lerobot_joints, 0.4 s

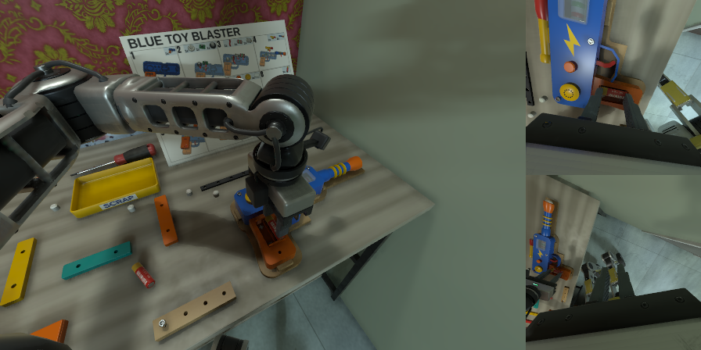R joints -6 132 34 111 -43 94 -126, 322 -269 287, 0 0 -100, -26 -97 0, 15. L joints 86 24 -85 118 -91 95 -137, 331 40 58, 0 0 -100, -78 -63 0, 37. Torso joints 306. Base. Head 12 45. Camera 120 17 381, 69 15 -71, 21 -98 0
{"right_j1.pos": -6.3, "right_j2.pos": 131.8, "right_j3.pos": 34.3, "right_j4.pos": 111.3, "right_j5.pos": -42.5, "right_j6.pos": 93.7, "right_j7.pos": -126.4, "right_grip.pos": 14, "left_j1.pos": 86.1, "left_j2.pos": 24.5, "left_j3.pos": -84.6, "left_j4.pos": 118.3, "left_j5.pos": -91.5, "left_j6.pos": 95.0, "left_j7.pos": -137.4, "left_grip.pos": 34, "t1.pos": 305.8, "forward.pos": 0.0, "left.pos": 0.0, "turn_left.pos": 0.0, "pan.pos": 12.1, "tilt.pos": 45.0}

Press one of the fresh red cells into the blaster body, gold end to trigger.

{"right_j1.pos": -6.3, "right_j2.pos": 131.8, "right_j3.pos": 34.3, "right_j4.pos": 111.3, "right_j5.pos": -42.5, "right_j6.pos": 93.7, "right_j7.pos": -126.4, "right_grip.pos": 14, "left_j1.pos": 86.1, "left_j2.pos": 24.5, "left_j3.pos": -84.6, "left_j4.pos": 118.3, "left_j5.pos": -91.5, "left_j6.pos": 95.0, "left_j7.pos": -137.4, "left_grip.pos": 27, "t1.pos": 305.8, "forward.pos": 0.0, "left.pos": 0.0, "turn_left.pos": 0.0, "pan.pos": 12.1, "tilt.pos": 45.0}
